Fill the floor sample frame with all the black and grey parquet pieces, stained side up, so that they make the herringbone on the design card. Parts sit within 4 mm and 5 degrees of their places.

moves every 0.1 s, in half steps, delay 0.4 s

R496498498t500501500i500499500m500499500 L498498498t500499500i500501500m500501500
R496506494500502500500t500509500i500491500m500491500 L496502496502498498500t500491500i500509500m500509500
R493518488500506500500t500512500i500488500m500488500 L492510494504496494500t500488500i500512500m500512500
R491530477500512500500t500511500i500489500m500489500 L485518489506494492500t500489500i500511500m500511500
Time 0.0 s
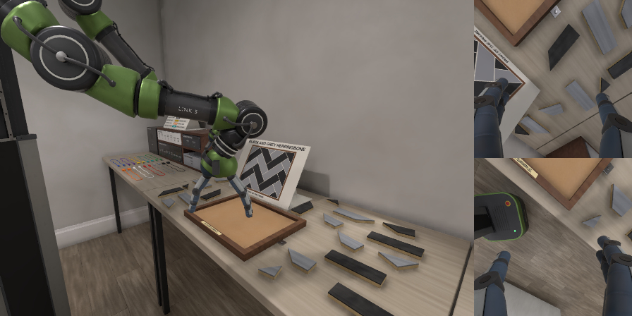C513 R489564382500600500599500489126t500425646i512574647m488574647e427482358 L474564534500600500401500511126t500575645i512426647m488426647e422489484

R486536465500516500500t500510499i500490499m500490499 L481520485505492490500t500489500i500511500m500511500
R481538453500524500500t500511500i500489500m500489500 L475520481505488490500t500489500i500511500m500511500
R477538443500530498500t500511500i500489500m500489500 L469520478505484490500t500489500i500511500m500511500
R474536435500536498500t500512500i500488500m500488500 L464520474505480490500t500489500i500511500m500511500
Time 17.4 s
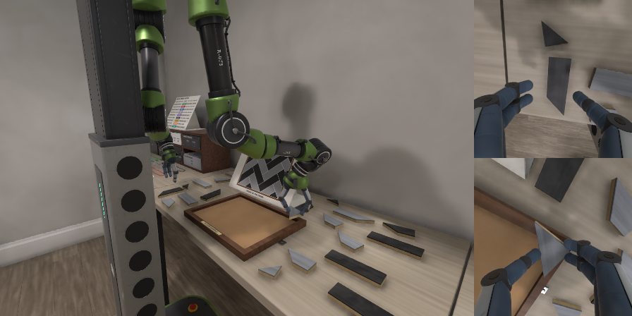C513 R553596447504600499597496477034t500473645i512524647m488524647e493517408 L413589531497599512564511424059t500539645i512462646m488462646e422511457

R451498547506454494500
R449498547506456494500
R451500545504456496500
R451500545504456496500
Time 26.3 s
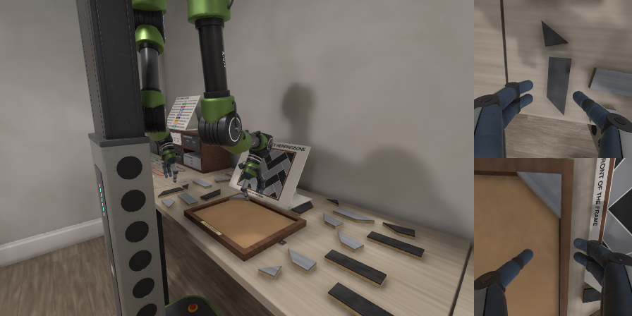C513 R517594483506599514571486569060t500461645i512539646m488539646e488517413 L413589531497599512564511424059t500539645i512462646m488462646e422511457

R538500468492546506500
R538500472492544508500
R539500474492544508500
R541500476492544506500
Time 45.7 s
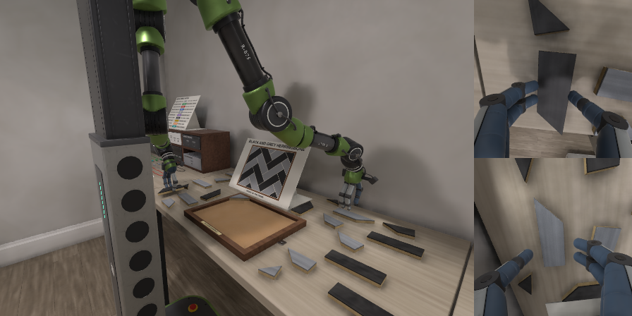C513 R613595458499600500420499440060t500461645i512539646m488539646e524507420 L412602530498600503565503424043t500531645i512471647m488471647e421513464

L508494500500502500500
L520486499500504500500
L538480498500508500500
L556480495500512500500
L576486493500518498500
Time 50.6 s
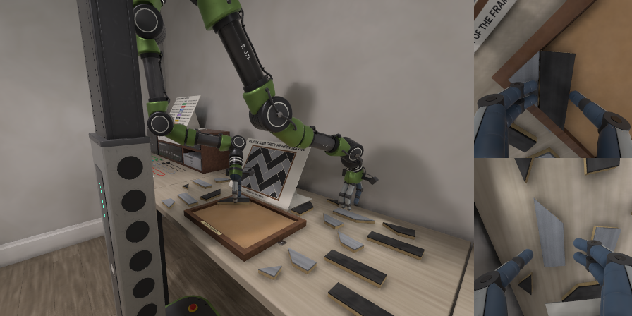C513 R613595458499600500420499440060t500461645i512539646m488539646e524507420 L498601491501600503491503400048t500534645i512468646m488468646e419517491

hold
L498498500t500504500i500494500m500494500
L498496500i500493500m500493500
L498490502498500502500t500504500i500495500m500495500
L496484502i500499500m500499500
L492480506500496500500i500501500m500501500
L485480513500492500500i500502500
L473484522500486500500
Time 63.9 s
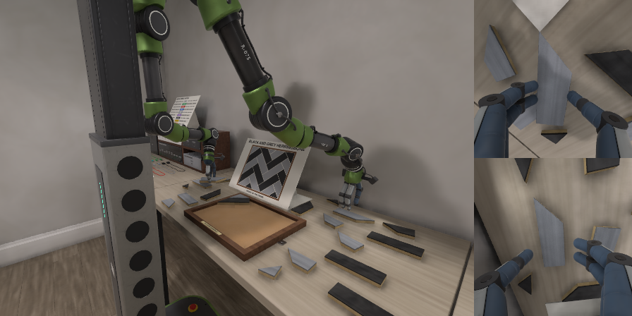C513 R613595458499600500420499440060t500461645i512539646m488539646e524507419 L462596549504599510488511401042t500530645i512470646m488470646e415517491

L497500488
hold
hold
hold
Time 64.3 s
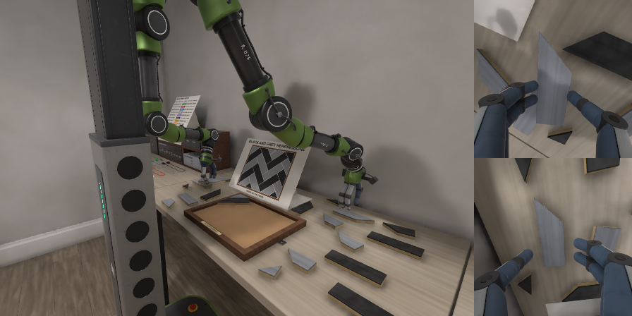C513 R613595458499600500420499440060t500461645i512539646m488539646e524507420 L461596542509599513459516410042t500530645i512470646m488470646e411517485

L497498488504516500500
L497498476506530500500
L496498466506542500500
L496498464504544502500
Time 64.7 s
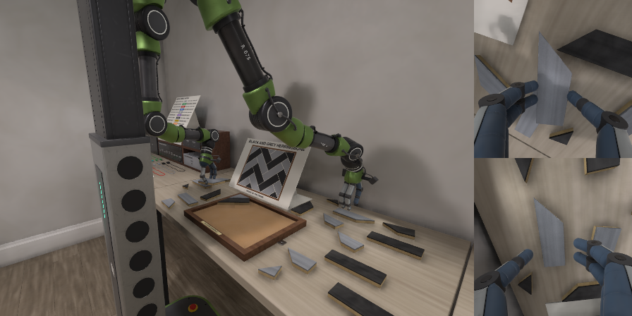C513 R613595458499600500420499440060t500461645i512539646m488539646e524507420 L461596541510599513456516412042t500530645i512470646m488470646e410517485

L498498464502546504500
L498500464500546506500
L498498466500544506500
L498498468500544504500
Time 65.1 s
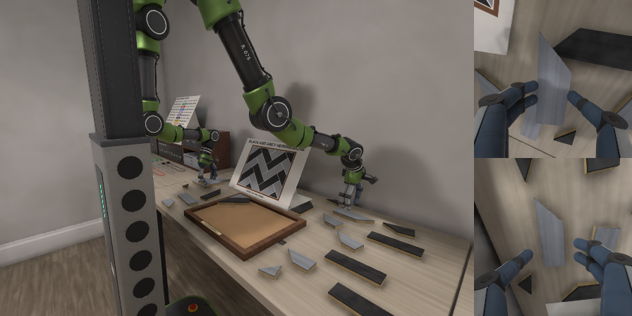C513 R613595458499600500420499440060t500461645i512539646m488539646e524507420 L461596537512598514441519421042t500530645i512470646m488470646e407517483

L500498468500544504500
L502500466498546504500
L504500466500546504500
L506498464500546504500
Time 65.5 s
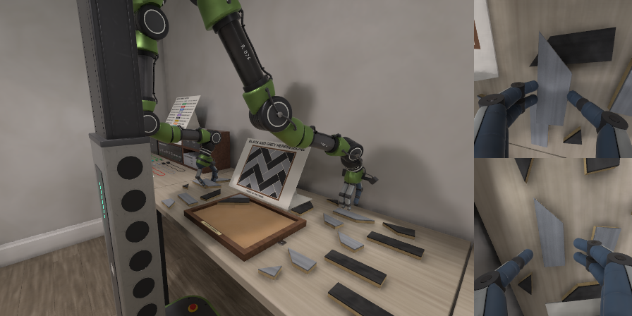C513 R613595458499600500420499440060t500461645i512539646m488539646e524507420 L461596531513599512421517441042t500530645i512470646m488470646e404516481

L506498464500544504500
L506498464500544504500
L508498465498544506500
L510498465498546506500
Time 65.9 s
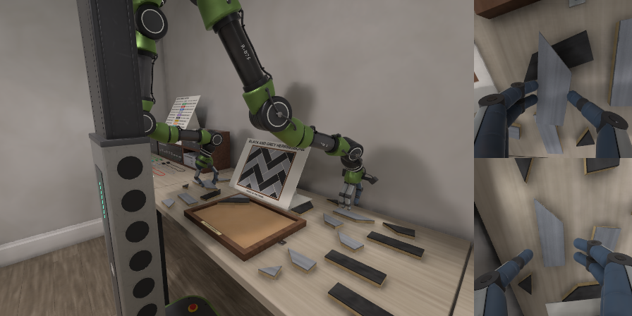C513 R613595458499600500420499440060t500461645i512539646m488539646e524507420 L461596526513599508409515462042t500530645i512470646m488470646e401516481

L512500465498546506500
L510500463498546506500
L510500465498544506500
L512500465498544506500
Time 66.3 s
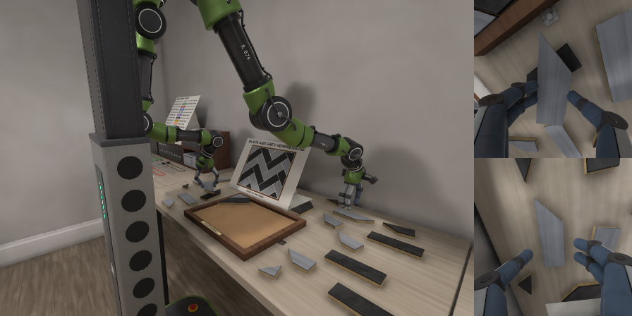C513 R613595458499600500420499440060t500461645i512539646m488539646e524507420 L463596520512599505401512489042t500530645i512470646m488470646e398515482

L512500465498544506500
L514500465498546506500
L514500463498546506500
L516500465500546506500
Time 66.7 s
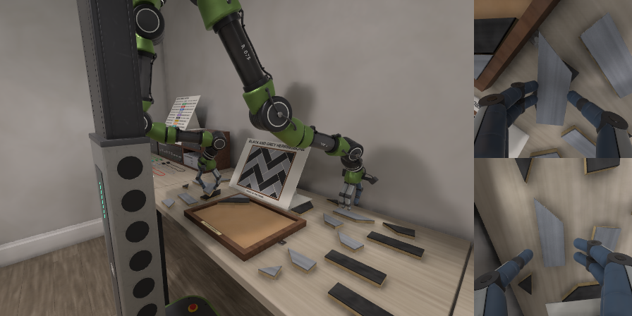C513 R613595458499600500420499440060t500461645i512539646m488539646e524507420 L465596513508600501402507520042t500530645i512470646m488470646e398516485

L516498463500544504500
L518496465500544500500
L518498463498544500500
L518498463498546500500
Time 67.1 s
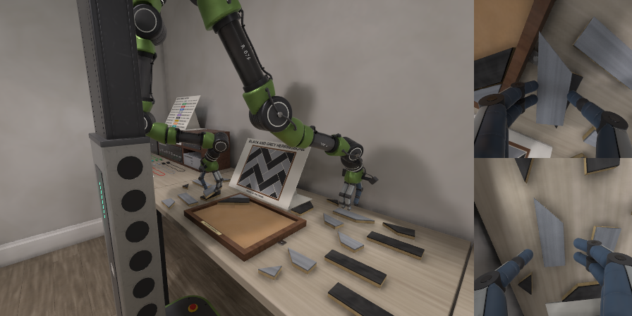C513 R613595458499600500420499440060t500461645i512539646m488539646e524507420 L468596506503600499412504547042t500530645i512470646m488470646e399516488

L518498463500546500500
L520498463500544498500
L520500465500544498500
L520500465498544500500
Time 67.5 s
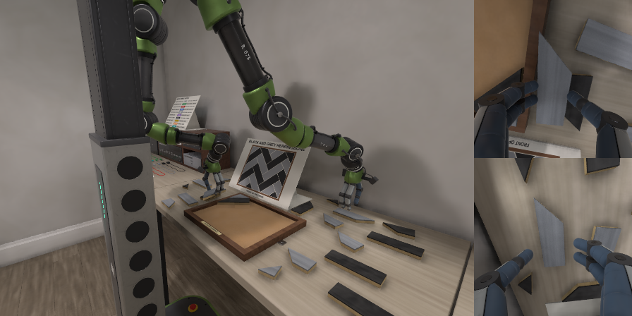C513 R613595458499600500420499440060t500461645i512539646m488539646e524507420 L471596500502600498428503569042t500530645i512470646m488470646e400516490

L520500465500546500500
L522498463500546500500
L524498463500546498500
L526498460498544498500
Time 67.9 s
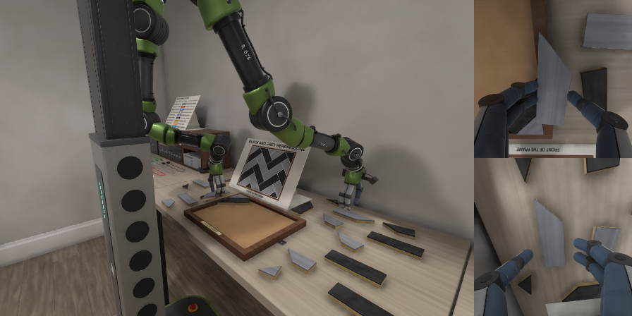C513 R613595458499600500420499440060t500461645i512539646m488539646e524507420 L475596493501600498449503586042t500530645i512470646m488470646e401516492

L526500462498542500500
L526502464500540500500
L522504471500536500500
L519506477500530498500
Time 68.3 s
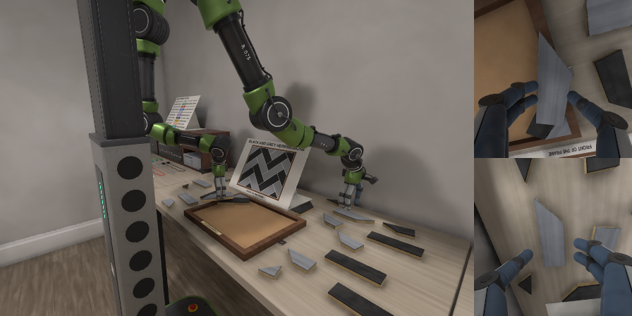C513 R613595458499600500420499440060t500461645i512539646m488539646e524507420 L479596487500600497476503597042t500530645i512470646m488470646e403516493

L513506483500522498500
L507506490500516498500
L504504494
L500502498
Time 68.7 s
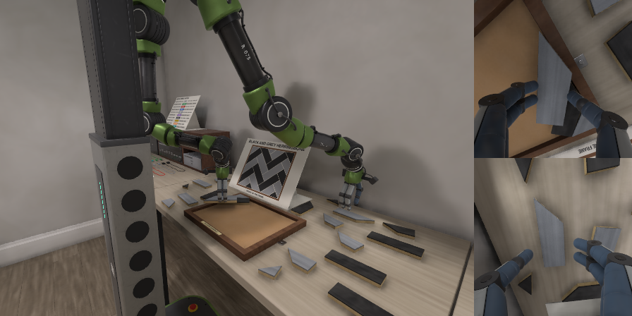C513 R613595458499600500420499440060t500461645i512539646m488539646e524507420 L484596481499600497500503600042t500530645i512470646m488470646e406517493

hold
hold
hold
hold
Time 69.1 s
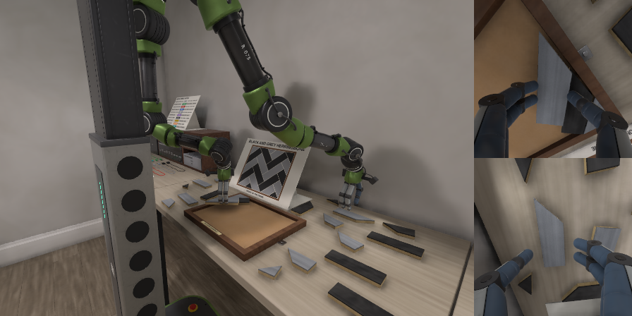C513 R613595458499600500420499440060t500461645i512539646m488539646e524507420 L486597479500600497509503600042t500530645i512470646m488470646e407517493

L494502500
L490506501
L490512501
L494514498500500502500t500495499i500504500m500505500
L496512498t500501502i500500502m500500502
L498510500t500500502i500502502m500501502
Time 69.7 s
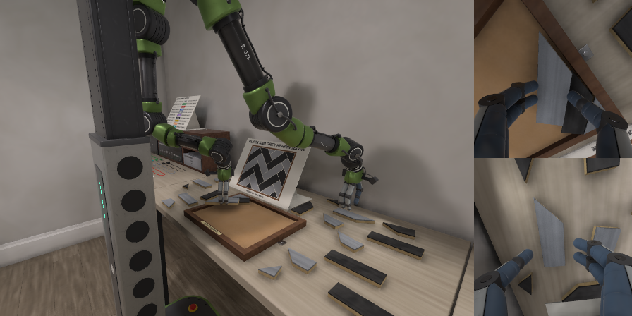C513 R613595458499600500420499440060t500461645i512539646m488539646e524507420 L486598479500600497509503600042t500530645i512470646m488470646e407517493

Lt500499502i500502501m500502501
L498502504t500497501i500505500m500504500
L498500508t500496500i500505500m500505500
L498500508t500495500i500505500m500505500
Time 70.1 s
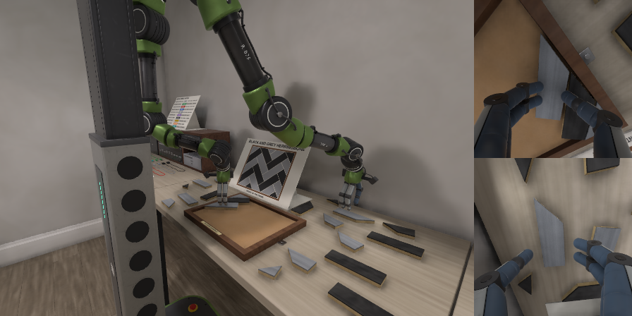C513 R613595458499600500420499440060t500461645i512539646m488539646e524507420 L485600479499600497509503600026t500521643i512478645m488477645e407517493

L498500506t500495500i500505500m500504500
Lt500496500i500505500m500505500
Lt500495500i500505500m500505500
Lt500501500i500505500
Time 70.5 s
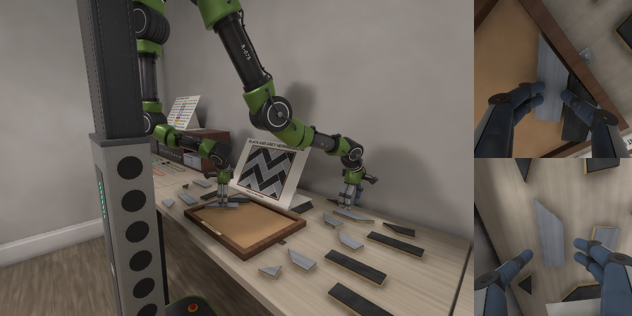C513 R613595458499600500420499440060t500461645i512539646m488539646e524507420 L485600479499600497509503600021t500519645i512481646m488480646e407517493

L498500500t500501500i500505500m500505500
Lt500504500i500495500m500497500
L498496496t500512500i500483500m500486500
L498492492t500519500i500472499m500474499
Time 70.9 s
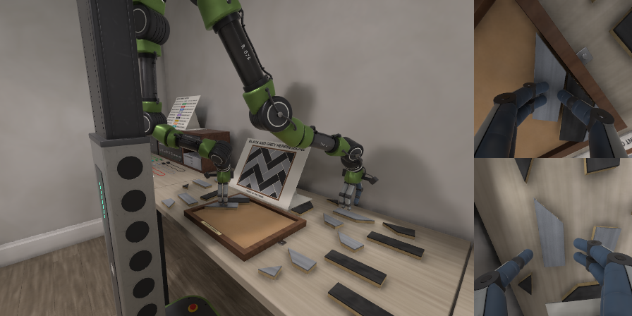C513 R613595458499600500420499440060t500461645i512539646m488539646e524507420 L485600480499600497509503600013t500515646i512486647m488484646e407517493

L497492490t500520500i500475500m500474500
Lt500514500i500486500m500485500
Li500495500m500495500
hold
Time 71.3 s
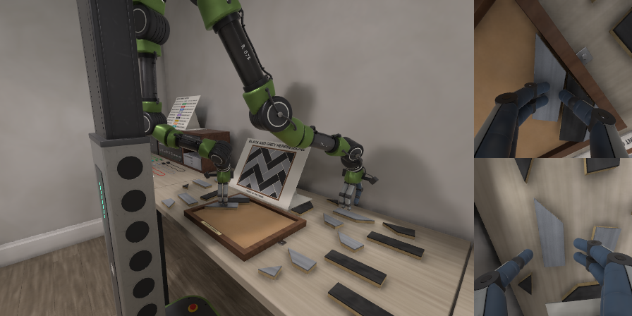C513 R613595458499600500420499440060t500461645i512539646m488539646e524507420 L485600480499600497509503600018t500519646i512484647m488484646e407517493

hold
L498500500504500498500
L498502498508500498500
L498504496516500497500
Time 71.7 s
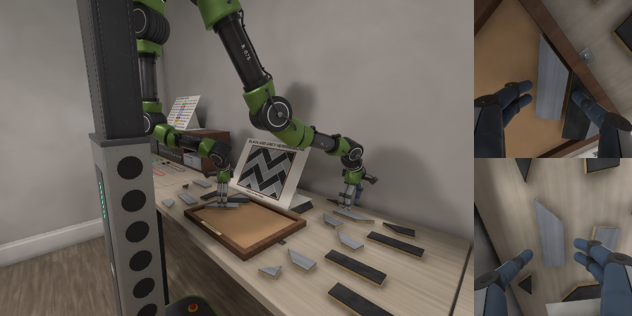C513 R613595458499600500420499440060t500461645i512539646m488539646e524507420 L485599479499600497509503600059t500538646i512462647m488461646e407517493

L498506494522500497500
L498506494526500496500
L500506494526500496500
L498506496518500499500
L498506500510500499500
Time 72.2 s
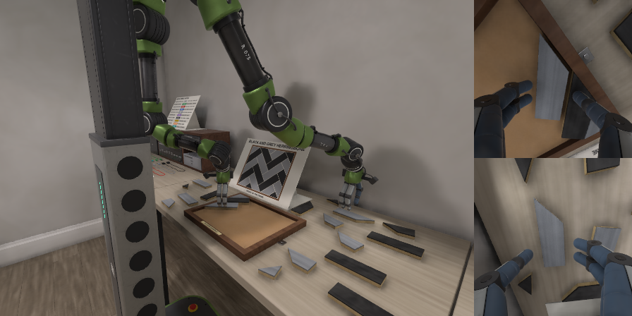C513 R613595458499600500420499440060t500461645i512539646m488539646e524507420 L485600479500600502509498600060t500539646i512462647m488461646e408517493

L496504506
L497502510
L497502512
L497500512
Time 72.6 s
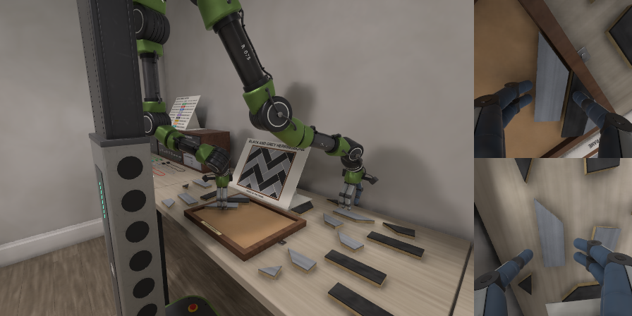C513 R613595458499600500420499440060t500461645i512539646m488539646e524507420 L485601478502599517509483598060t500539646i512462647m488461646e412517491

L499500512
L499500512
hold
hold
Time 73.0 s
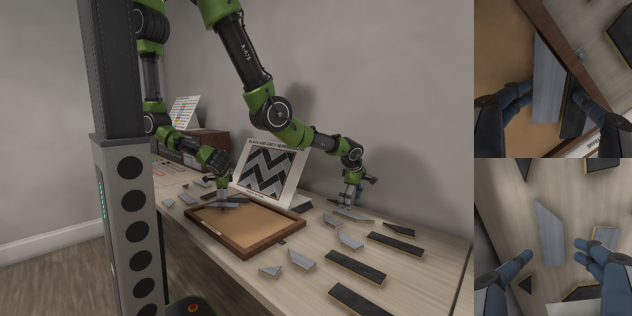C513 R613595458499600500420499440060t500461645i512539646m488539646e524507420 L485602480502598518509482598060t500539646i512462647m488461646e413517491

Li500501500
Lm500501500
hold
hold
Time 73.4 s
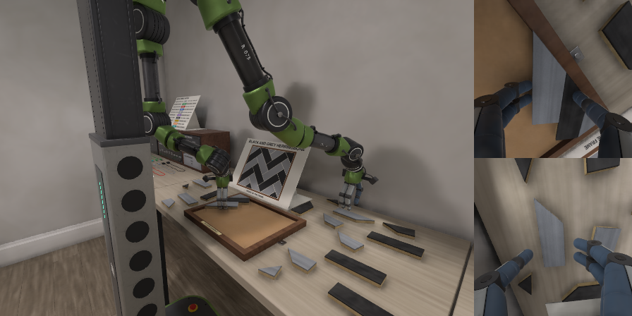C513 R613595458499600500420499440060t500461645i512539646m488539646e524507420 L485602482502598518509482598060t500539646i512461646m488461646e412517492

Li500502500m500502500
hold
L498500502
Lm500502501
hold
Li500502500
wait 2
L498496498i500503500m500503499
L498492494
L498488496494500500500
L498484500488500501500
L494478506484496501500i500499500m500499500
L493474510484492501500
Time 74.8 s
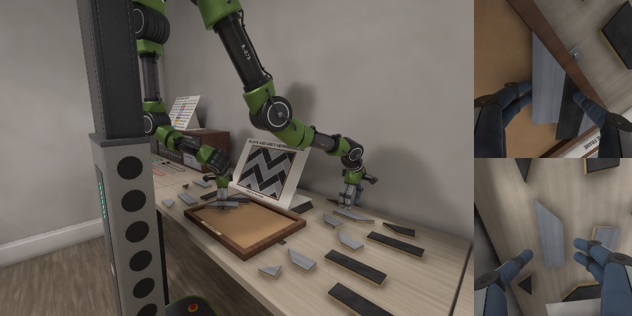C513 R613595458499600500420499440060t500461645i512539646m488539646e524507420 L485602482502598518509482598060t500539646i512461647m488461647e412517492

L487474519484486499500
L486480527484482499500
L480488535484474499500
L479494543486468499500
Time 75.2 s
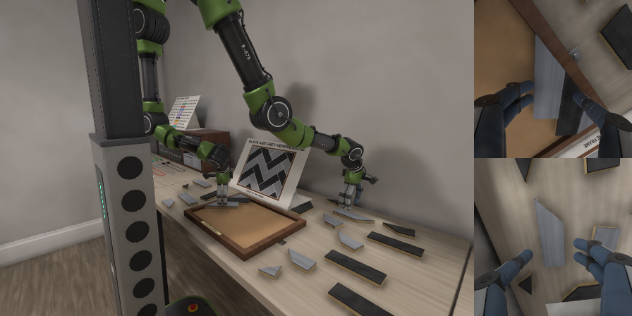C513 R613595458499600500420499440060t500461645i512539646m488539646e524507420 L485599481501599512508488599058t500539646i512464647m488464646e409517493

L475498550490462501500
L473500552494460500500
L471500552498458500500
L469500552500458500500
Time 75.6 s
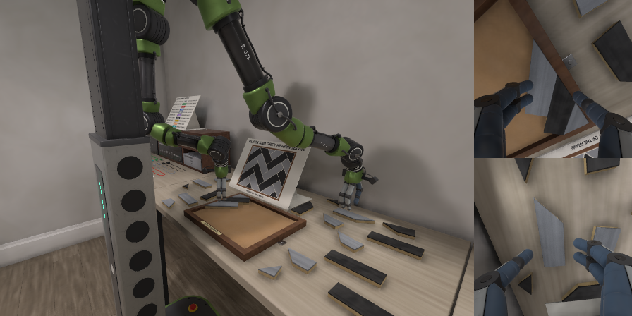C513 R613595458499600500420499440060t500461645i512539646m488539646e524507420 L483596485501600502497498600059t500539646i512463647m488463646e404517494

L469498554500458500500
L471498554500458500500
L473500554500458500500
L473502552502458500500
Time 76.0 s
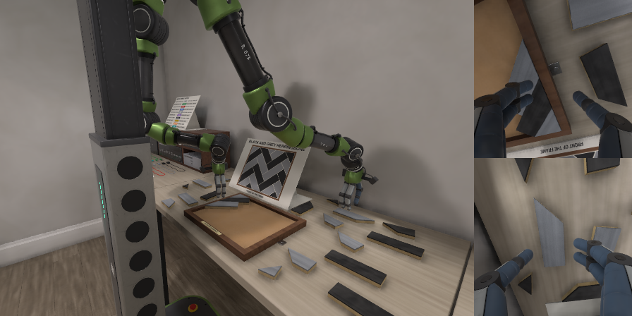C513 R613595458499600500420499440060t500461645i512539646m488539646e524507420 L478596496501600497470503595059t500539646i512463647m488463646e400516493

L473502550502460500500
L473504546502462500500
L476510541502468500500
L480514533500474502500
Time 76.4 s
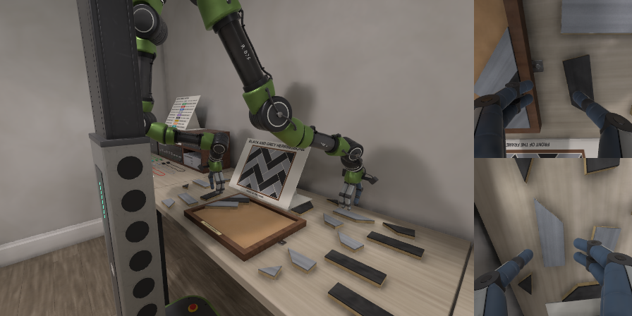C513 R613595458499600500420499440060t500461645i512539646m488539646e524507420 L473596505502600497447504585059t500539646i512463647m488463646e398516490

L486518527500480500500
L489518519500486500500
L495514510502492500500
L498510504
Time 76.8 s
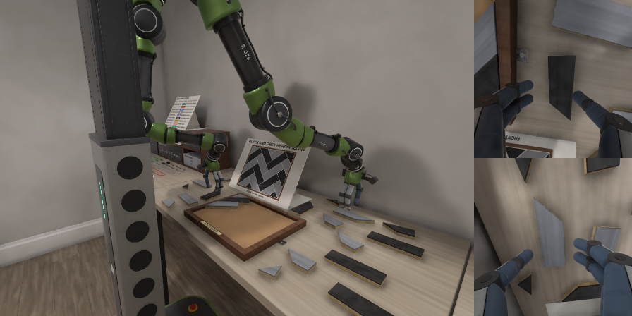C513 R613595458499600500420499440060t500461645i512539646m488539646e524507420 L469597513503600498429503571059t500539646i512463647m488463646e398516488

hold
L498502498
hold
hold
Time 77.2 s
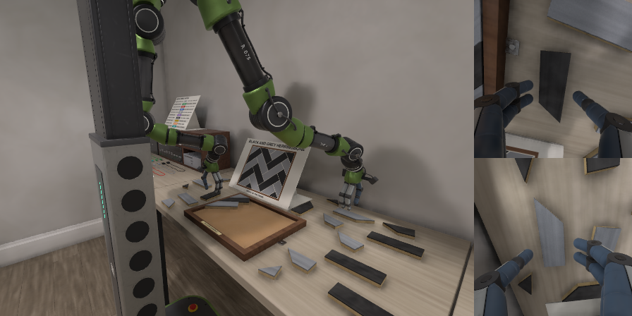C513 R613595458499600500420499440060t500461645i512539646m488539646e524507420 L467600517502600498424503564059t500539646i512463647m488463646e399516487

hold
L500506498
L500512498
L500520498
L498526498
